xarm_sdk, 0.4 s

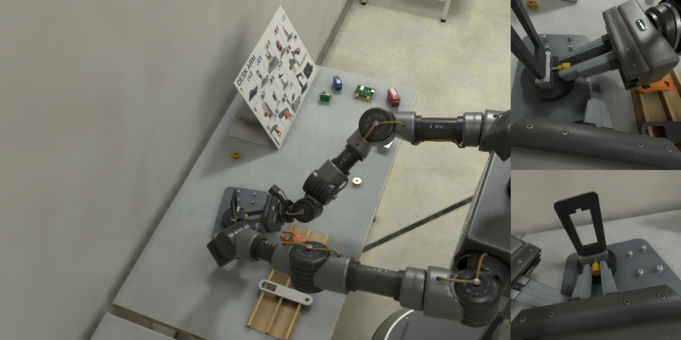R 730 78 45, 88 22 -43, 24 -97 0, 16. L 681 124 25, -7 -73 -68, -99 11 -2, 0. Base. Camera 176 1032 1657, 30 -55 -78, -90 -43 -3
right.set_servo_cartesian([729.8, 78.4, 45.3, -179.5, -64.6, 13.3])
right.set_gripper_position(127)
left.set_servo_cartesian([681.0, 124.1, 25.4, -178.7, -46.8, -97.2])
left.set_gripper_position(0)
base.move(0.0, 0.0, 0.0)

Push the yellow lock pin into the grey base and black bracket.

right.set_servo_cartesian([750.0, 82.7, 41.3, -179.6, -63.9, 13.4])
right.set_gripper_position(0)
left.set_servo_cartesian([679.5, 124.2, 2.5, -180.4, -45.0, -95.7])
